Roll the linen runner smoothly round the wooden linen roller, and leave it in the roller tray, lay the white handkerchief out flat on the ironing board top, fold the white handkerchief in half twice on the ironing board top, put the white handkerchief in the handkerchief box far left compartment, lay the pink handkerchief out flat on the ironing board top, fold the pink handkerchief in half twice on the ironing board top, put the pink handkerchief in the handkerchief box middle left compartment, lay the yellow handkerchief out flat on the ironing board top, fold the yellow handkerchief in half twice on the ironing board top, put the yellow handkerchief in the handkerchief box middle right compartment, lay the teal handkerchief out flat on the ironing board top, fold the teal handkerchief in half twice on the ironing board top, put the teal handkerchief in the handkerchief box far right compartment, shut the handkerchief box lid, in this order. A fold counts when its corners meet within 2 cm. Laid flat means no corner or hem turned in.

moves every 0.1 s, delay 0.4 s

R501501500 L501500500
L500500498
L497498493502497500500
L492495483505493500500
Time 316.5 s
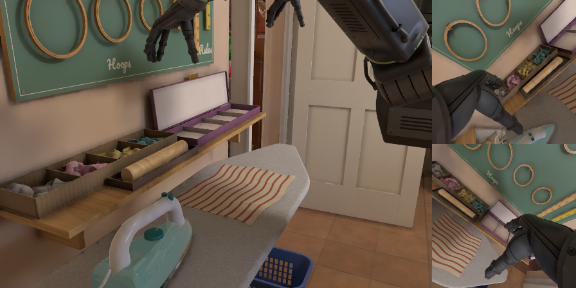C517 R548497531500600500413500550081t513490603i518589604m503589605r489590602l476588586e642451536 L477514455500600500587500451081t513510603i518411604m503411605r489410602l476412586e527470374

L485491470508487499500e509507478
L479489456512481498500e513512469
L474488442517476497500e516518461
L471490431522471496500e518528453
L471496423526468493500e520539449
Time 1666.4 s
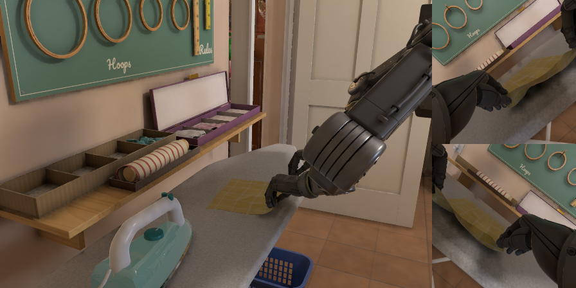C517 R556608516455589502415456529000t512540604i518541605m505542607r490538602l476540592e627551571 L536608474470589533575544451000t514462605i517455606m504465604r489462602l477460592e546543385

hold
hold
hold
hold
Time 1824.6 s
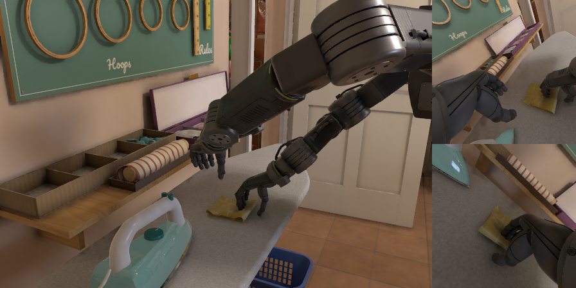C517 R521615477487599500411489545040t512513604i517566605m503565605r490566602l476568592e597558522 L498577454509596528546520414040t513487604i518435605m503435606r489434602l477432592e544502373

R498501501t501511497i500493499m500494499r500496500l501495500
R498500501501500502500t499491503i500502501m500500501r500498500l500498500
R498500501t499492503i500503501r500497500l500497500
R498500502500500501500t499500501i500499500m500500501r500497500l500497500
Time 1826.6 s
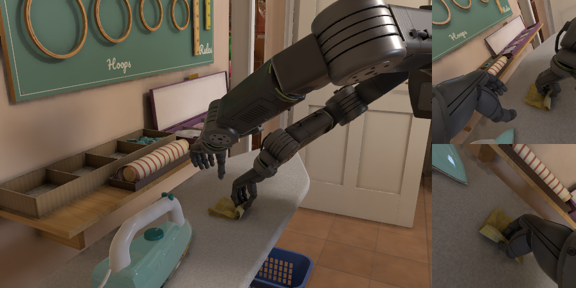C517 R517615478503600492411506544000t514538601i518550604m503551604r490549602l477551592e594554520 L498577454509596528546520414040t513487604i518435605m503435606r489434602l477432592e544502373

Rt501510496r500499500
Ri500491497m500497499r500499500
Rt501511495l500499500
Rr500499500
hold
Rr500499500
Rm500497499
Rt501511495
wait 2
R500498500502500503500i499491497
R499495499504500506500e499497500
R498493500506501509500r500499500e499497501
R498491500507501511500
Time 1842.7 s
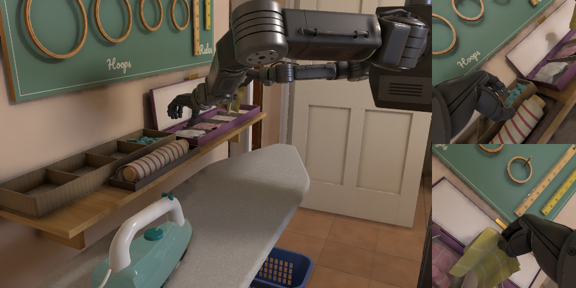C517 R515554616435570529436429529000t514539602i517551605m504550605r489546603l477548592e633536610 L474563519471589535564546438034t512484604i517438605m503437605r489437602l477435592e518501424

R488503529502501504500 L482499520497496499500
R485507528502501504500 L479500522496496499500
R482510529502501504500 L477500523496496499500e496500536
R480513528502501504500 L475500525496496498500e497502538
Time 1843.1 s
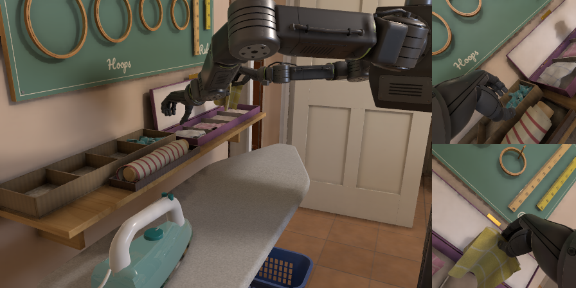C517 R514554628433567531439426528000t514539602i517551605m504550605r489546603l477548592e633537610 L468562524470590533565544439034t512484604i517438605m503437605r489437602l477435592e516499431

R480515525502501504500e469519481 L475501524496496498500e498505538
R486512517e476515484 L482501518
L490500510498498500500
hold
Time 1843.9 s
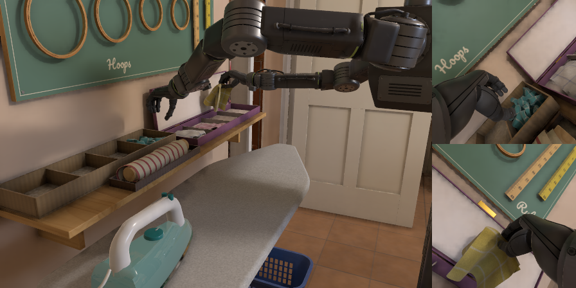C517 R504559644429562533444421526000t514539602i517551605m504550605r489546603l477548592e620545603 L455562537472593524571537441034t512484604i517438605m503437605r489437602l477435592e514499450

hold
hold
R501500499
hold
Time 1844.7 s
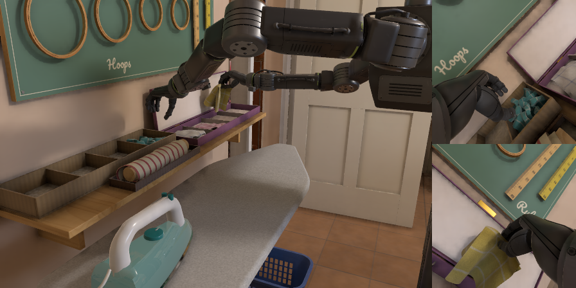C517 R504559644429561534445421526000t514539602i517551605m504550605r489546603l477548592e620545602 L455562537471593524571537441034t512484604i517438605m503437605r489437602l477435592e514499451

hold
hold
hold
hold
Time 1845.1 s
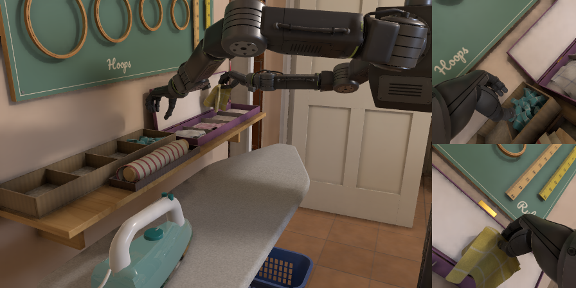C517 R503559644429561534445421526000t514539602i517551605m504550605r489546603l477548592e620545602 L455562537471593524571537441034t512484604i517438605m503437605r489437602l477435592e514499451

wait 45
R500500500
R495501503501500502500
R488503507502500503500
R484503508502500504500
R484507508502501504500
R488510506502501504500
R493515504
R498518502501501503500
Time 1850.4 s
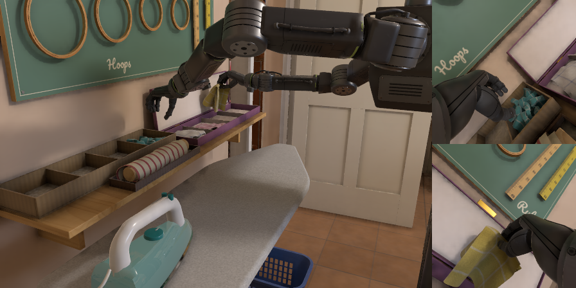C517 R501559645427560534446420525000t514539602i517551605m504550605r489546603l477548592e617547600 L455562537471593524571537441034t512484604i517438605m503437605r489437602l477435592e514499451

R501520500
R502519498
R503517497
R505514497500500501500
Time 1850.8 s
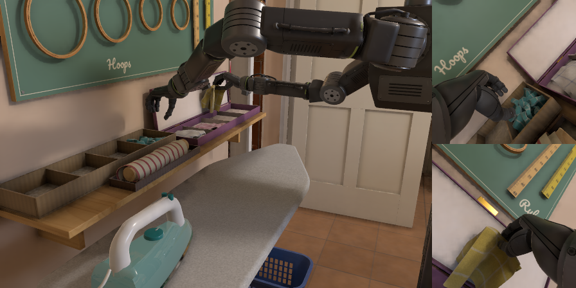C517 R497561648425556536449417524000t514539602i517551605m504550605r489546603l477548592e607553590 L455562537471593524571537441034t512484604i517438605m503437605r489437602l477435592e514499451

R508511496
R512510495
R515509493e513516493
R518508492e518518494
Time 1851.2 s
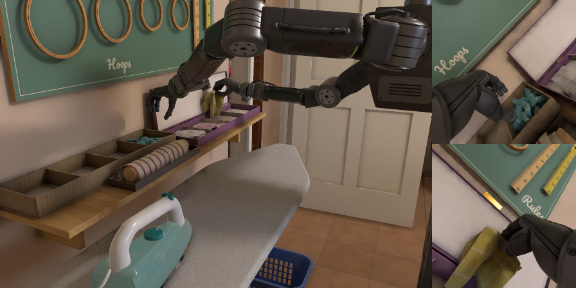C517 R497567648425555536451416524000t514539602i517551605m504550605r489546603l477548592e602555583 L455562537471593524571537441034t512484604i517438605m503437605r489437602l477435592e514499451

R519507492e521518496
R518507492e523515500
R517508491500500499500e524511504
R515509491499500498500e524508506
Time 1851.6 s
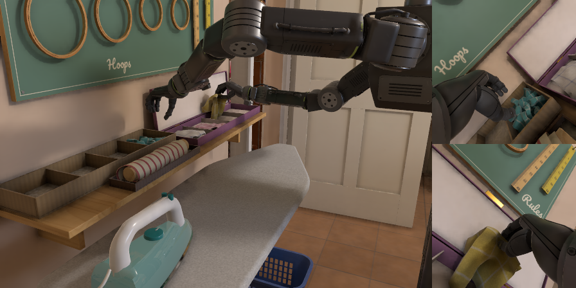C517 R500570646424555536451416524000t514539602i517551605m504550605r489546603l477548592e604558581 L455562537471593524571537441034t512484604i517438605m503437605r489437602l477435592e514499451

R515509491499500497500
R514510492499500497500
R514510492499500497500
R513509492498499497500
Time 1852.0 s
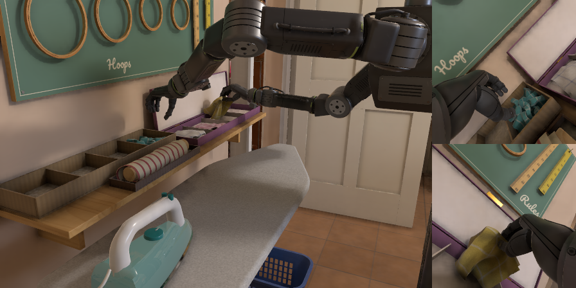C517 R506573644425555536450417524000t514539602i517551605m504550605r489546603l477548592e613564582 L455562537471593524571537441034t512484604i517438605m503437605r489437602l477435592e514499451

R513510492497499495500
R512509493497499494500
R512510493496500493500
R512511494496500493500
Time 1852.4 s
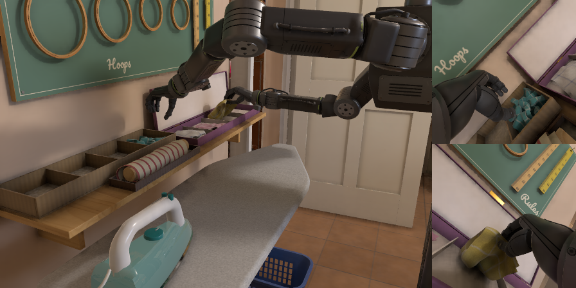C517 R510575642427558536448418525000t514539602i517551605m504550605r489546603l477548592e618565584 L455562537471593524571537441034t512484604i517438605m503437605r489437602l477435592e514499451

R512512495496500493500
R511512495496500492500
R511513495495500490500
R511514496495500488500
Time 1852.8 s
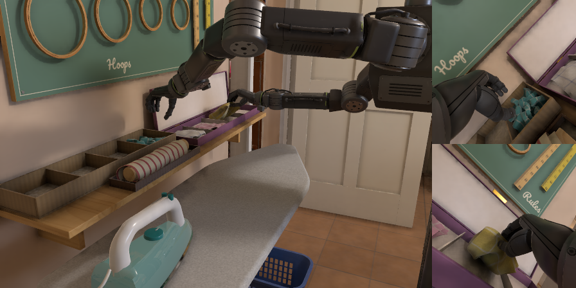C517 R513578639430563534443422527000t514539602i517551605m504550605r489546603l477548592e626561592 L455562537471593524571537441034t512484604i517438605m503437605r489437602l477435592e514499451

R512515496494500488500
R511512498496500491500
hold
hold
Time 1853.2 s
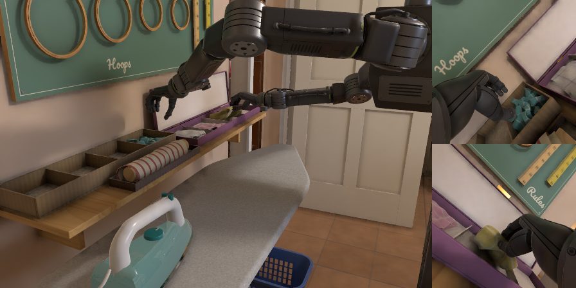C517 R516582638436570531437429531000t514539602i517551605m504550605r489546603l477548592e630554599 L455562537471593524571537441034t512484604i517438605m503437605r489437602l477435592e514499451

hold
R501501499
hold
hold
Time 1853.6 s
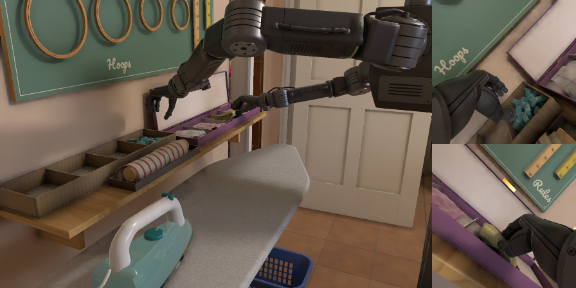C517 R519585637442577528431436534000t514539602i517551605m504550605r489546603l477548592e632548604 L455562537471593524571537441034t512484604i517438605m503437605r489437602l477435592e514499451

hold
R498501499498499497500
R496502500496499493500
R494503501495499491500
R494503502495499490500
R494504502495500489500
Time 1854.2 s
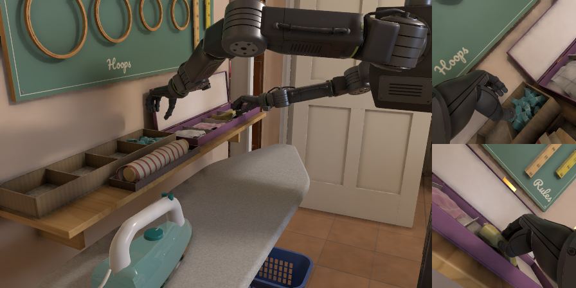C517 R519586637443577528431436534000t514539602i517551605m504550605r489546603l477548592e632547604 L455562537471593524571537441034t512484604i517438605m503437605r489437602l477435592e514499451

R495504503495500488500
R496504502494500488500
R497503503494500488500e477467506
R498502503e482474504
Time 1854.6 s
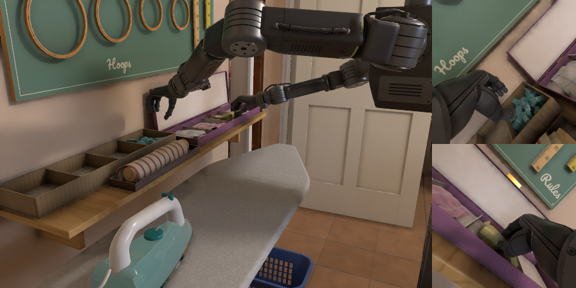C517 R517587637449583523425444536000t514539602i517551605m504550605r489546603l477548592e629542607 L455562537471593524571537441034t512484604i517438605m503437605r489437602l477435592e514499451

hold
hold
R501500500500500499500
R501500499
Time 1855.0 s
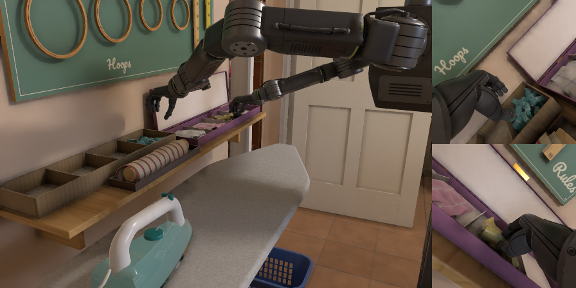C517 R516588638460590518419456539000t514539602i517551605m504550605r489546603l477548592e623533609 L455562537471593524571537441034t512484604i517438605m503437605r489437602l477435592e514499451

hold
Rm500496498
R499499500t500506498i500492498m500497499r500501500l500501500
R498499501t499496501i500497499m499500500r500504500l500505500
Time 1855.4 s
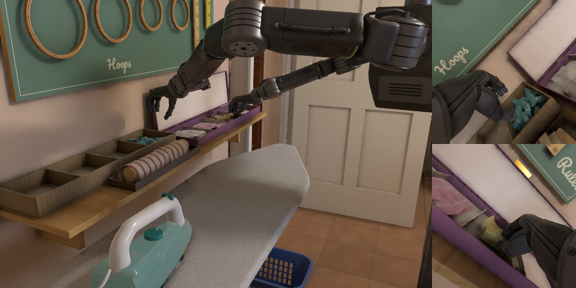C517 R516588639463591517418459539000t514539602i517551605m504550605r489546603l477548592e620529609 L455562537471593524571537441034t512484604i517438605m503437605r489437602l477435592e514499451

R496498502t499484502i500506500m500507500r500511500l500510500
R495498502t499483502i500507500m500508500
Rt499485502i500508501l500507500
R498498500t500495501i500502501m500501501r500502499l500502500
R500493499t500498500i500501500m500501500r500501499l500502500
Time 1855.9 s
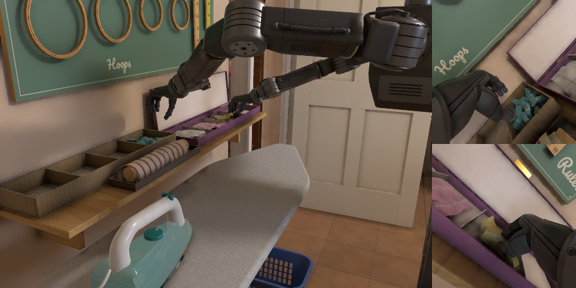C517 R516588639463591517418459539001t514536602i517550605m503550605r489549603l477550592e619529609 L455562537471593524571537441034t512484604i517438605m503437605r489437602l477435592e514499451

R501486498t500499500i500502500m500502500r500503500l500503500
R502477498t500497500i500504500m500504500r500504500l500505500
R504472497m500503500
R504477497
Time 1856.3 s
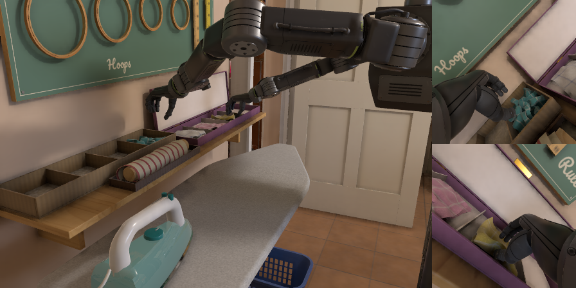C517 R514588639463591517418459539024t513521605i517557606m503557605r489557602l477558592e618528609 L455562537471593524571537441034t512484604i517438605m503437605r489437602l477435592e514499451

R504486498
hold
hold
hold
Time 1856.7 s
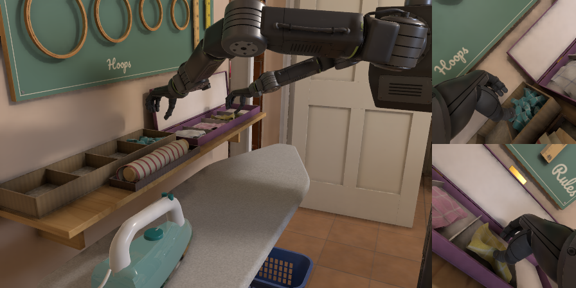C517 R515581639463591517418459539029t513519604i517560606m503561605r489561602l477563592e619525611 L455562537471593524571537441034t512484604i517438605m503437605r489437602l477435592e514499451

hold
R500501500t500502500i500498500r500497500l500496500
R499501502500501500500t501507499i500495499m500499500
R498502504500502500500t500503500i500497500m500498500r500499500l500499500
R498502506501503501500t500504499i500497499m500499500r500499500l500499500
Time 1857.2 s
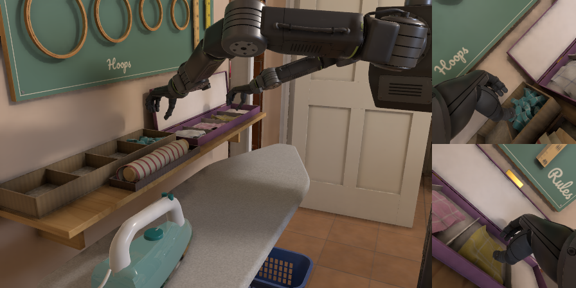C517 R515578639463591517418459539030t513518604i517561606m503561605r489561602l477563592e621522612 L455562537471593524571537441034t512484604i517438605m503437605r489437602l477435592e514499451

R498503506t500510497i500494498m500497499
R498503506501503501500t500501500i500499500m500499500
R498503506t500505499i500497500m500498500
R498503506500503501500t500493502i500504501
R498503506
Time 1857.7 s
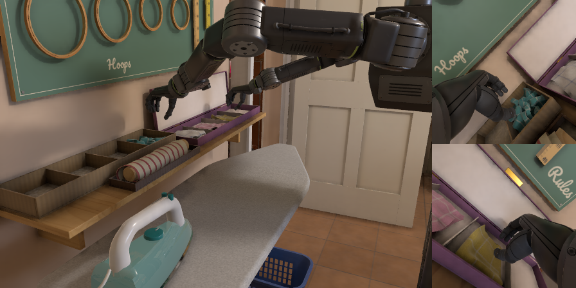C517 R514579640463591517418459540023t513522604i517557605m503559605r489559602l476560592e620523611 L455562537471593524571537441034t512484604i517438605m503437605r489437602l477435592e514499451

R497502506501503501500
R497502506t500500501i500499500m500499500r500499500l500498500
R497502506501503501500t500503500i500499500m500500501r500497500l500497500
R497502506501503501500t500509498i500496499m500498500
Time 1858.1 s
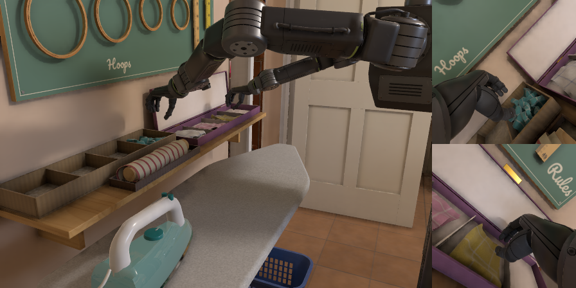C517 R514580642463591519420458542016t513527603i517554605m503558605r489558602l476559592e618524610 L455562537471593524571537441034t512484604i517438605m503437605r489437602l477435592e514499451

R497502507501503501500t500502500i500498500m500497500
R497503506501503501500t500507498i500497499m500498499
R497503506501503501500t500497501i500501501m500499500
R497503505501503501500i500500501
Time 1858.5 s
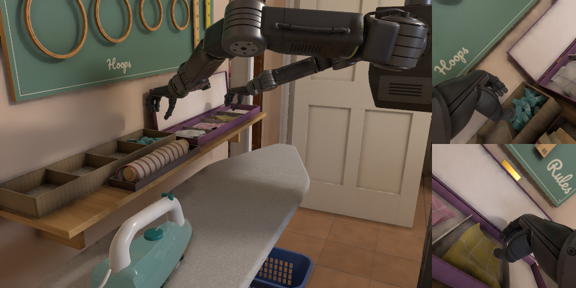C517 R512580644463590520421457544021t513523605i517556605m504557605r489557602l476558592e617525609 L455562537471593524571537441034t512484604i517438605m503437605r489437602l477435592e514499451

R497502506501503501500
R497502506500503501500
R497502506500503501500t500502500i500497500m500498500r500498500l501496500
R497503505501504501500t500503499m500499500r500496500
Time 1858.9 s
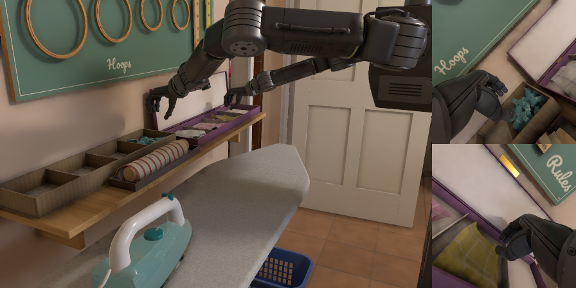C517 R511581646462590522423456546013t513529604i517554605m504554605r489555602l476557592e615527608 L455562537471593524571537441034t512484604i517438605m503437605r489437602l477435592e514499451

R498503505501504501500t500510497i500494498m500498499
R498504505501505501500t500501500i500498500m500499500
R498504505501505501500t500506499i500496499m500498500
R498504505501505502500t501511496i500494498m500497499
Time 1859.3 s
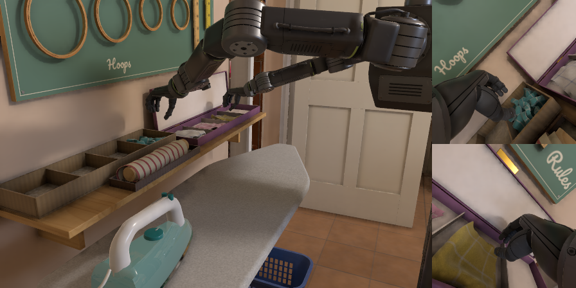C517 R510582649462590524425455549016t513525605i517554606m504554605r489555602l477556592e612528607 L455562537471593524571537441034t512484604i517438605m503437605r489437602l477435592e514499451

R498505505501504502500t500498501i500501500m500499500
R498506504501503501500
R499507504m500500501
R500507504
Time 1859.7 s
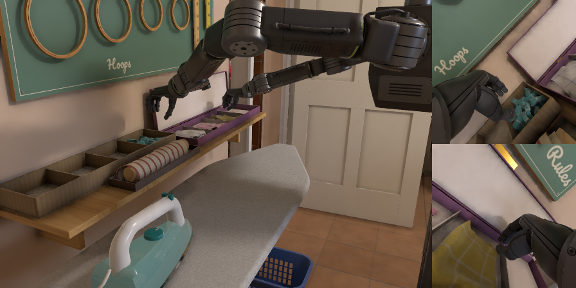C517 R509583650463589526428454552008t513530604i517549605m504552605r489551602l477553592e610530605 L455562537471593524571537441034t512484604i517438605m503437605r489437602l477435592e514499451

R500508504
R500508503
R500508503
R500509502
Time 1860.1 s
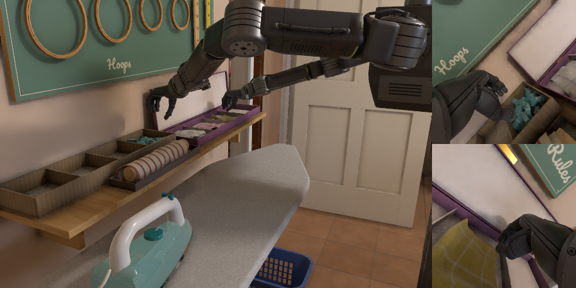C517 R508584652463588528430453554009t513530604i517550605m504551605r489551602l477553592e608532604 L455562537471593524571537441034t512484604i517438605m503437605r489437602l477435592e514499451

R500509502
R500509502
R500508501
R500507500
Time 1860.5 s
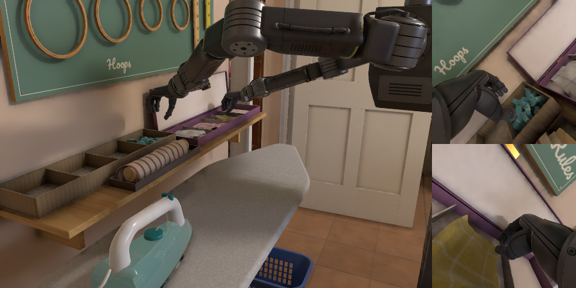C517 R508587654463588529430453554009t513529605i517550605m504551605r489551602l477553592e606533602 L455562537471593524571537441034t512484604i517438605m503437605r489437602l477435592e514499451

hold
R501503500
hold
hold
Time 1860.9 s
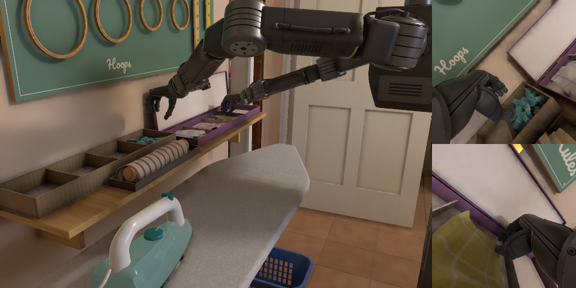C517 R508589654463588529430453554009t513529605i517550605m504551605r489551602l477553592e604535600 L455562537471593524571537441034t512484604i517438605m503437605r489437602l477435592e514499451

Rt500499500
hold
hold
R501501498
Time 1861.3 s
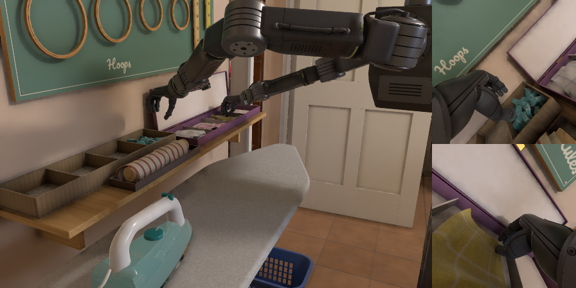C517 R507590655463588529430453554009t513529605i517550605m504551605r489551602l477553592e603535599 L455562537471593524571537441034t512484604i517438605m503437605r489437602l477435592e514499451

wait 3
R501501499
Rt500498500
R501502499
R500501499
R499501499t500498501
R498501499t500497501
R497501499
R497501499
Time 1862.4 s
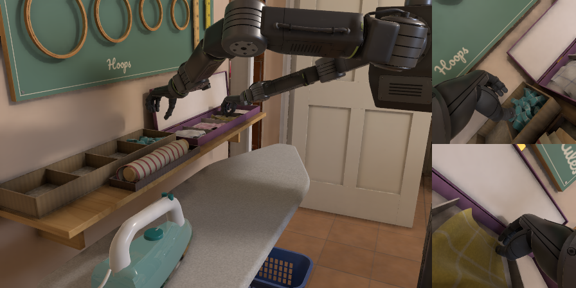C517 R507591654463588529430453554009t512529604i517550605m504551605r489551602l477553592e603536599 L455562537471593524571537441034t512484604i517438605m503437605r489437602l477435592e514499451

R496501499
R496502499t501497501
R496501499
R496501499t502497501
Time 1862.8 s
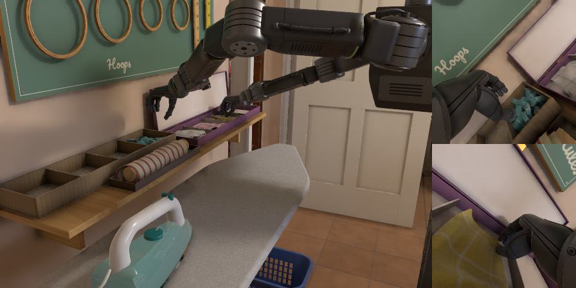C517 R507591654463588529430453554009t512528604i517550605m504551605r489551602l477553592e602536598 L455562537471593524571537441034t512484604i517438605m503437605r489437602l477435592e514499451

R496501499
R496501499t503497501
hold
Rt503497501
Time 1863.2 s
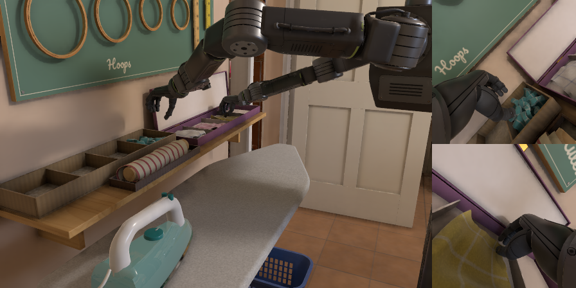C517 R506591654463588529430453554010t511528604i517550605m504551605r489551602l477553592e600536597 L455562537471593524571537441034t512484604i517438605m503437605r489437602l477435592e514499451

Rt503497501
hold
hold
R501498499500499500500
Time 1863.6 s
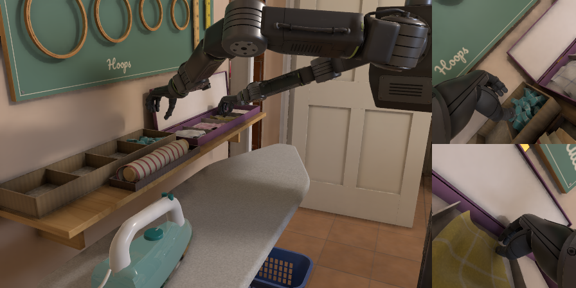C517 R504591654463588529430453554010t512528604i517550605m504551605r489551602l477553592e598535595 L455562537471593524571537441034t512484604i517438605m503437605r489437602l477435592e514499451

R500494498500498500500
R500491498500497500500
R499488498500497501500
R498487495t499501499
R496485492t498502499
R494485487
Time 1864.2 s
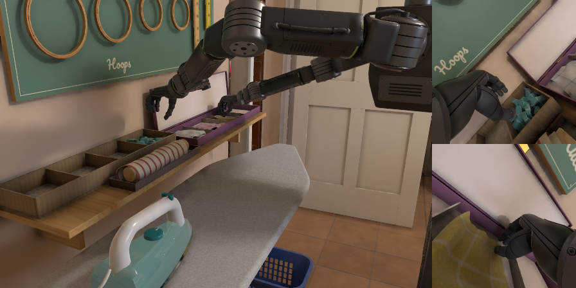C517 R504590654463588528429453553012t514526605i517550605m504551605r489551602l477553592e598535596 L455562537471593524571537441034t512484604i517438605m503437605r489437602l477435592e514499451

R491485482
R489487478
R488490477
R488494477
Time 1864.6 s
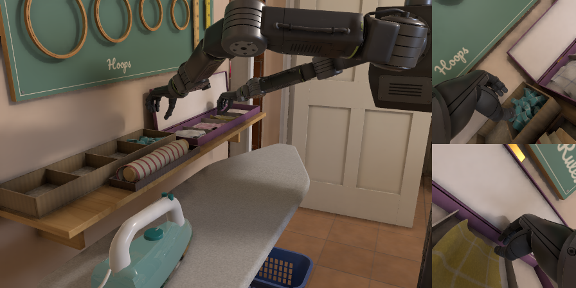C517 R503586653461588527429453552011t513527604i517550605m504551605r489551602l477553592e600533598 L455562537471593524571537441034t512484604i517438605m503437605r489437602l477435592e514499451

R487499478
R486503479
R486506479
R489505484
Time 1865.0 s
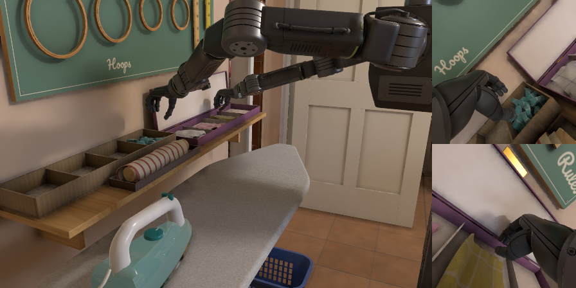C517 R499582647461588527429453552011t513527604i517550605m504551605r489551602l477553592e601531599 L455562537471593524571537441034t512484604i517438605m503437605r489437602l477435592e514499451

hold
hold
hold
hold
